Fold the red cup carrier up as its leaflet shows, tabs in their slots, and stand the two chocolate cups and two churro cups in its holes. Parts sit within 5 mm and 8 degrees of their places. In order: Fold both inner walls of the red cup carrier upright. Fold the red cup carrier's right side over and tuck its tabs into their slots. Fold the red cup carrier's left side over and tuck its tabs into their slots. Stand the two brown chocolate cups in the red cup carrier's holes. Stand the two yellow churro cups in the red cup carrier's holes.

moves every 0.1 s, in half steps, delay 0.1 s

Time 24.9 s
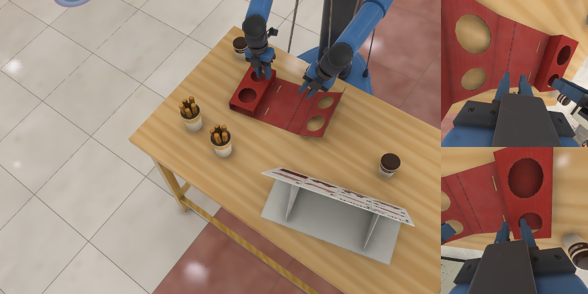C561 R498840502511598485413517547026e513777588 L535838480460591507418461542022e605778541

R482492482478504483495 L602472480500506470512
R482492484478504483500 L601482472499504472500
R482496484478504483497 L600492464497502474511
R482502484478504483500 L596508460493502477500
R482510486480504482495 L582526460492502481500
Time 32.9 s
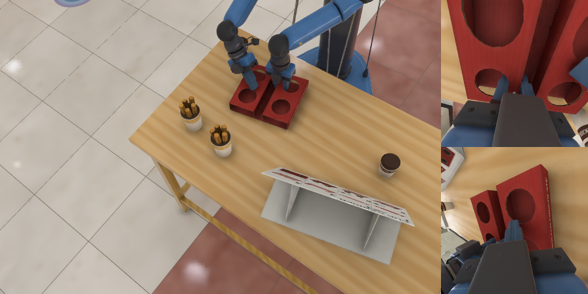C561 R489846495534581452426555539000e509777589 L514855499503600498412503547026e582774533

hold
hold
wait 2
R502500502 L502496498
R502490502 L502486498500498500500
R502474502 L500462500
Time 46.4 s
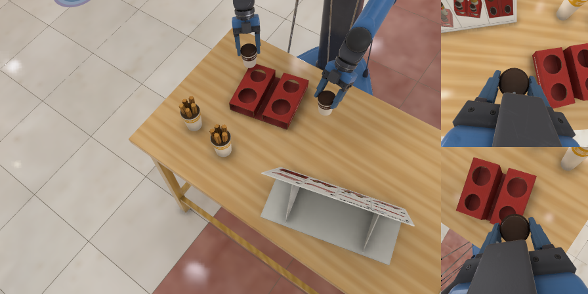C561 R487825517503587451400500493059e525777616 L545827465457582462434500575059e613778553

R531510458498488500500 L413494599500536500500
R525518471500494500500 L417498597502534502500
R514516484 L428502585502526502500
R503510496 L442506569500518502500
R500504500 L463512545
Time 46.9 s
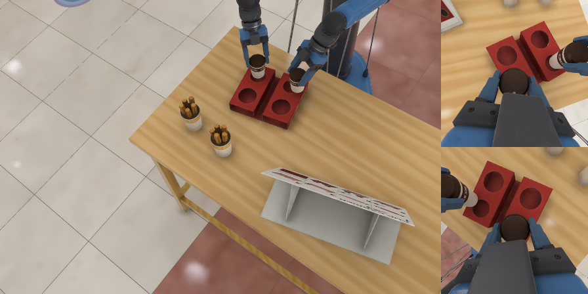C561 R494829508507587451401500485059e520778611 L524827490449582476458500591059e618777553

R500500500 L483514522
L493508507
L498502502
hold
hold
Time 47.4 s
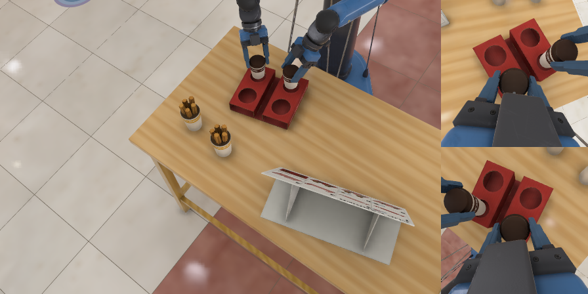C561 R493830508507587451401500485059e520778611 L520829494447582477460500592059e618778551

R500510504 L500510502
R498522504 L499522506
R498534502 L498536504
R500542502 L500544502
R502544502 L500544500
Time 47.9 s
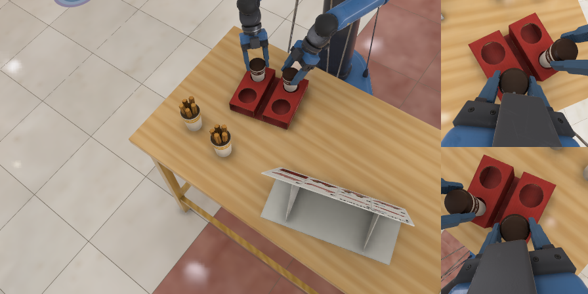C561 R493836508507587451401500485059e520778611 L520836495447582477460500592059e618778551

R500538500 L502538500
R500524500 L502526500
R500514502500500500515 L502516502500500500515
R500506502 L500506502
hold
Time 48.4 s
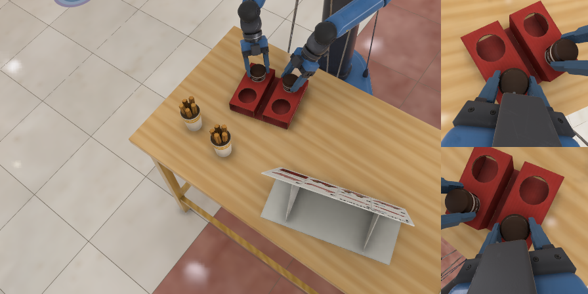C561 R493843508507587451401500485059e520778610 L520844495447582477460500592059e617778550

R500500500
hold
hold
hold
hold
R500486504 L504486502
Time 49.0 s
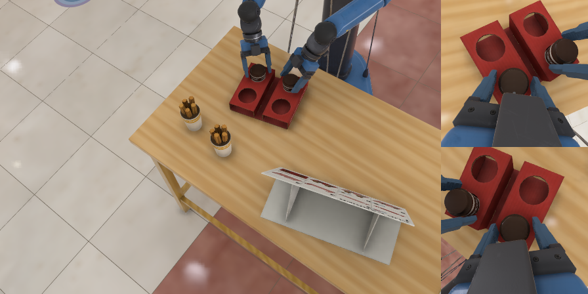C561 R493844508507587451401500485074e520778610 L520844495447582477460500592074e617778550

R497470506500500500504 L506470501500500500505
R482450502498506500500 L495450489500498500500
R463436492496514500506 L474434471500494502507
R436434469492528501500 L445432446498488504500
R413438448488542501505 L421438427497484504505
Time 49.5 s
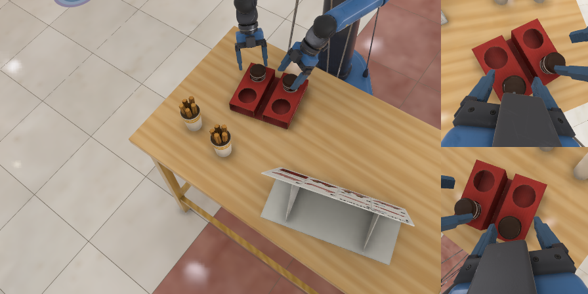C561 R488831508503586448400499493080e521778610 L517832491447581475457499590081e616778550

R402438441486550502500 L410438418495482505500
R405438443486550504505 L412438420497482504504
R407436447488546503500 L414436422497484506500
R409432450488542503500 L414432424495484507500
R410434452490534503500 L416432423497486504503
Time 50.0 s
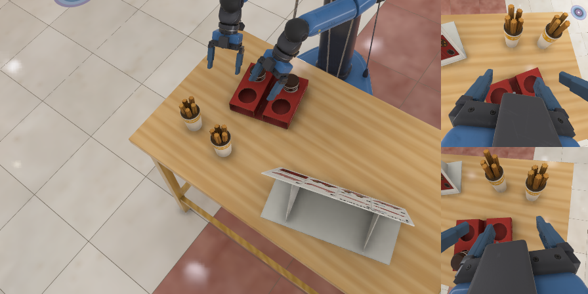C561 R461814493476579443407499537091e514778597 L492814469448577464443500582090e593777535

R412438452492526503500 L417436425498490502500
R420450453496516500500 L423448433498494502500
R433464460 L435462443
R453476473 L455476459
R472484485 L473484477
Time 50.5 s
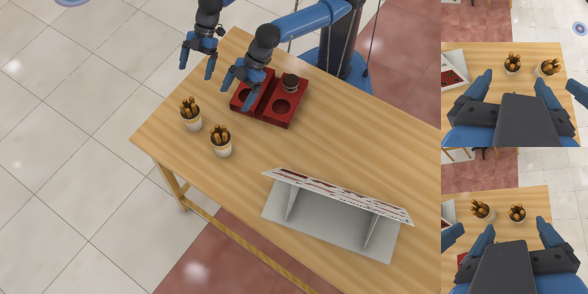C561 R439801481466576444415500552091e503775580 L472800451449576459437500578093e570766520

R489492495 L491492493
L500496500
hold
hold
hold
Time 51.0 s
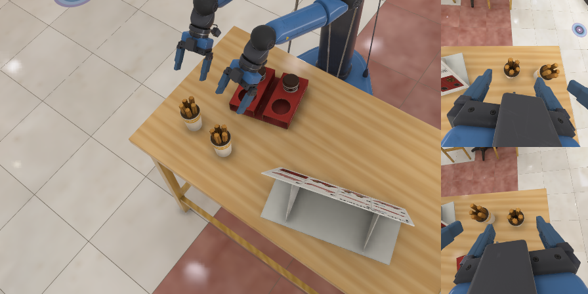C561 R437799480466576444415500552091e500773577 L469799449449576459438500578093e566763517

R500508500e502508502 L500508500e500508500
R500520500e500522502 L500520500e500520500
R500532500e500534500 L500534502e500534500
R500542500e502540502 L500542500e500540500
R500550500e502542504 L500550500e500542500
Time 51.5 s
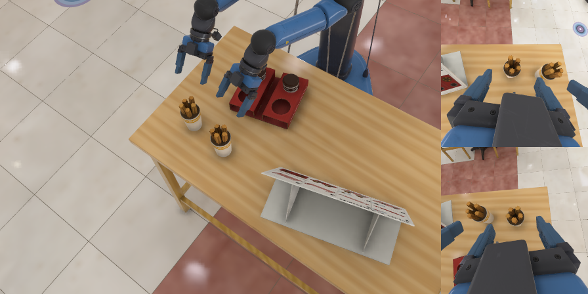C561 R437805479466576444415500552091e500778577 L469805449449576459438500578093e566767517

R500548500e502542504 L500548500e500542500
R500542500e502542502 L500542500e500542500
R500538502e500542502 L500538500e500540500
R500538502e500540500 L502536502e500540500
R502538500e500540500 L502536502e500540500
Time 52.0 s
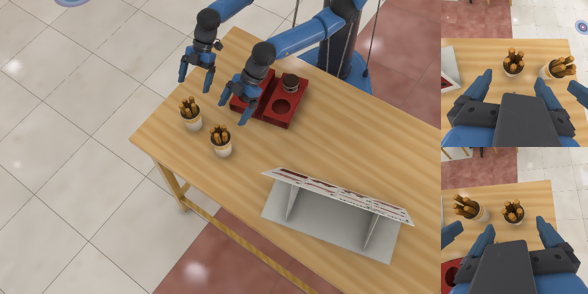C561 R437818480466576444415500552091e500789577 L469818449449576459438500578093e566779517

R502538500e500540500 L500540500e500540500
R500540500e500540500 L500542500e500540500
R500540500e500540500 L500538500e500540500
R500536500e500540500 L500536500e500540500
R500528500e500540498 L500528500e498538498
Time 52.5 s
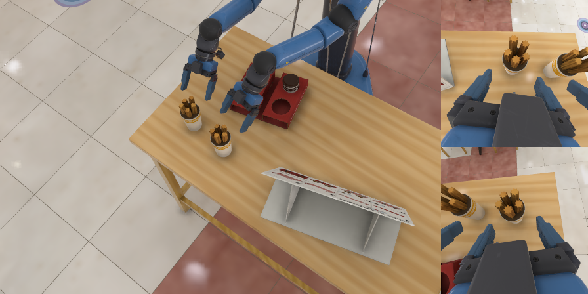C561 R437829479466576444415500552091e500800577 L469829449449576459438500578093e566790517

R500516500e500528498 L500516500e498528500
hold
hold
hold
hold
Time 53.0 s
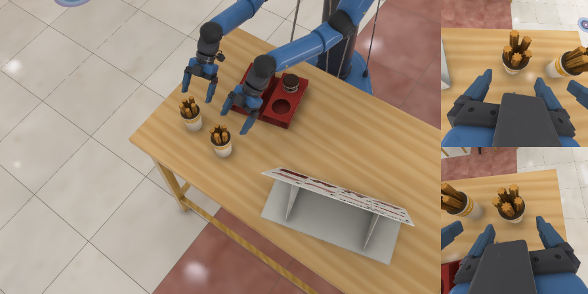C561 R437832479466576444415500552091e500806577 L469832449449576459438500578093e566796517

hold
R495504491 L491504493500502500500
R489510479 L480510482500504500500
R482516468 L468516472500506500500
R479520460 L461522464500508500500
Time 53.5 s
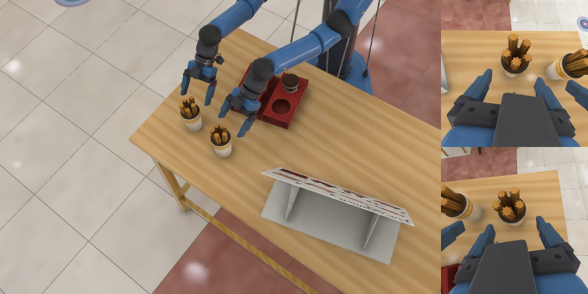C561 R435833476466576444415500552091e499805575 L466833446448576460439500579093e564794515

R479518460 L461520464500508500500
R482516466498500502500 L466516470500508500500
R489510477 L478510481
R494504487 L489504489500502500500
R497500494 L496500497
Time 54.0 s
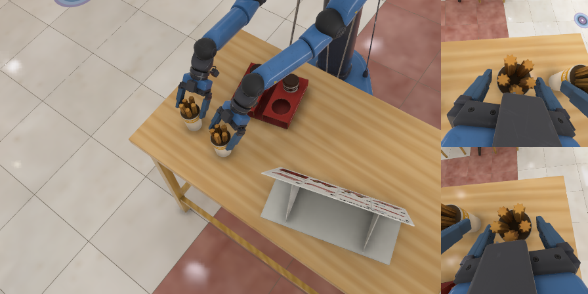C561 R431838467466575444415500552091e494801568 L457838438446576463444500583093e554783506

hold
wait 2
R500500502500500500477 L500500500500500500474
hold
R500500500
hold
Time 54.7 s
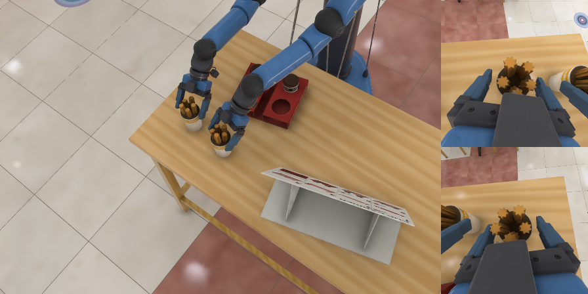C561 R430838467466575444415500552085e494801567 L457838438446576464444500583093e553781505

hold
hold
hold
hold
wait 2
R502488502 L504488502
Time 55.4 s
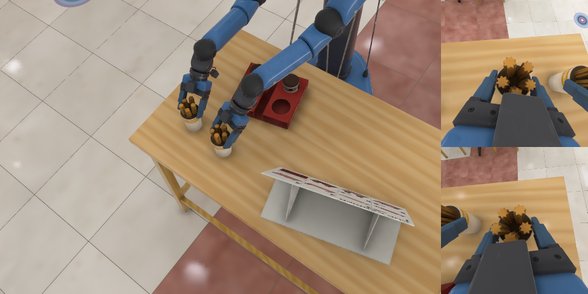C561 R430838467465575444415500552071e494801567 L457838438446576464444500583071e553781505

R508474503 L509474505
R527458509500492500500 L530458517500504500500
R546446517500484500500 L552446530500506500500
R563442523500474500500 L569446542500506502500
R584448528500462500500 L587452552500508502500
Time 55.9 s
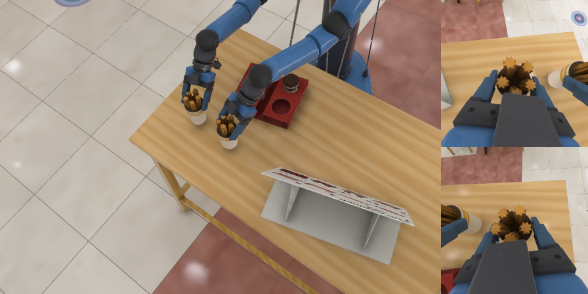C561 R437828469470575441411500545071e496802569 L465828443445576465447500585071e560789510

R599458535500454500500 L598462561500512500500
R605466538500450500500 L603470568500512500500
R607476540500446500500 L603478572500512500500
R608486542500446500500 L604486574500512500500
R604498542500452498500 L597494573500510500500
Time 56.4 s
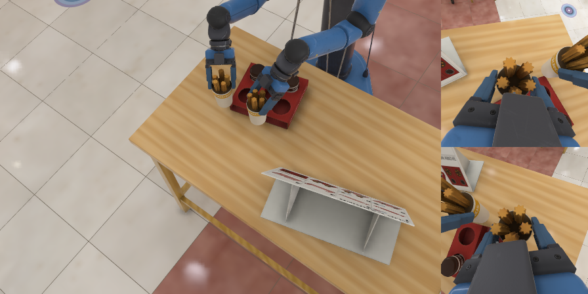C561 R465819479499575434400499501071e503807579 L493820460441575471456500590071e582804523

R589510538500462498500 L582504565500508500500
R566516530500476500500 L560512549
R538518518500488500500 L535518526
R515516506 L515518510
hold
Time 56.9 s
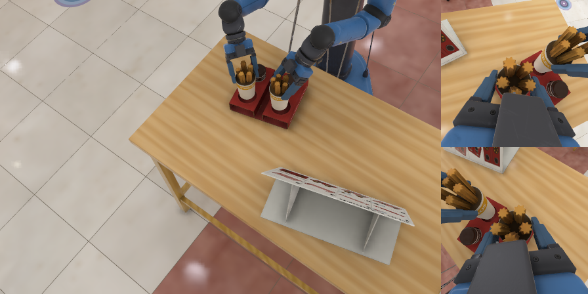C561 R483822487515575436403499477071e509810588 L510822473440575474460500592071e599810537

R500504500
hold
hold
hold
R500510502 L502510504
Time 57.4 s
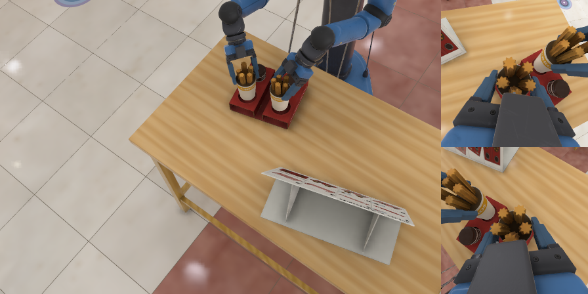C561 R483823487515575436403499477071e509810589 L510823473440576474460500592071e600810537

R500522502 L506522503
R500536500 L506536503
R500542500 L502544502
R500542502 L500542502
R500538502 L500536502
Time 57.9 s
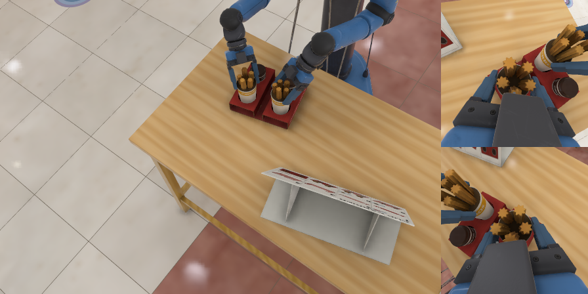C561 R483832487515575436403500476071e511810591 L511831474440576474460500592071e603811540

R500526500 L500526500
R500516500500500500515 L500516500500500500515
hold
L502502502
hold
